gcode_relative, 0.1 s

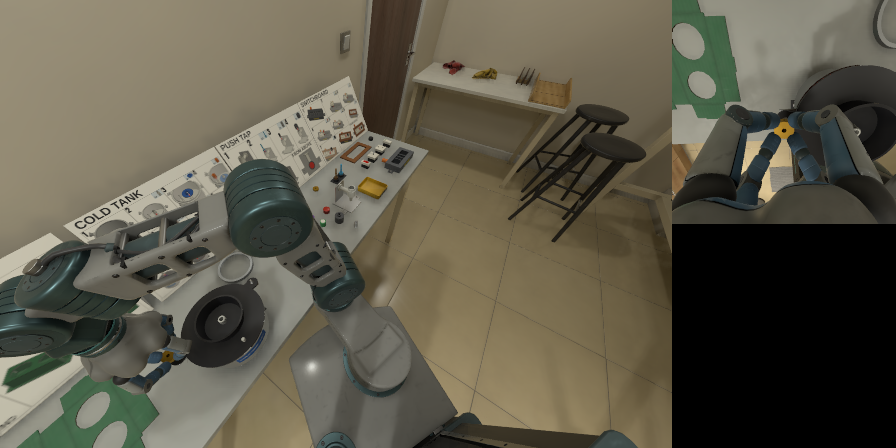R 238 405 154, 0 0 -100, -31 -95 0, 21, tips 0 -20 156, 21 0 157, 0 20 157, -19 0 157. Base. Camera 9 130 679, 58 -28 -77, -43 -90 0

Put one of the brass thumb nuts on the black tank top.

G91 G1 X0.3 Y-0.8 Z-1.0 A0.0 B0.0 C0.0 S6.5
